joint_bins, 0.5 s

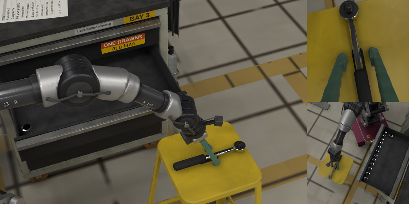R joints 46 83 -7 48 16 27 -15, 559 -588 669, 27 -27 -92, -70 -71 0, 45. Torso joints 176. Camera -416 -872 1974, 62 31 -73, 42 -91 -2

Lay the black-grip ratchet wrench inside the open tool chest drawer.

128 127 129 130 128 125 128 1 128
